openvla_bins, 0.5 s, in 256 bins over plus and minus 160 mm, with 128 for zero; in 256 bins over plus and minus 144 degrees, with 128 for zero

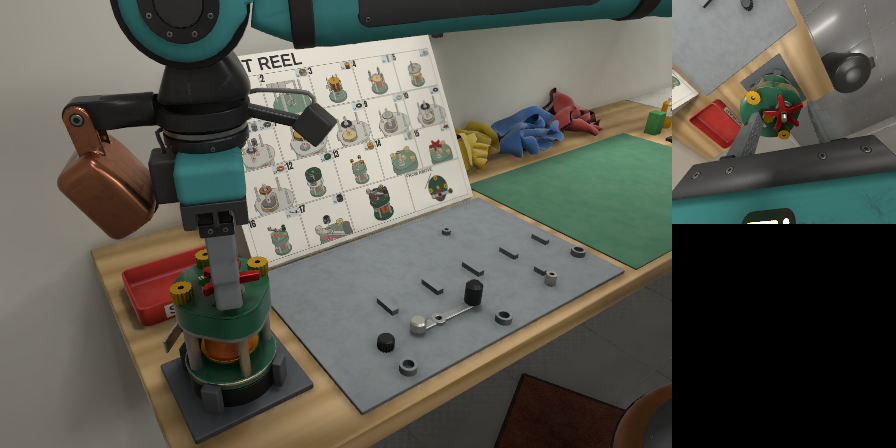R -97 40 455, 2 87 49, 21 48 -85, 64. Camera 409, -2 -87 -49

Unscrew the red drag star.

128 128 128 129 175 154 148
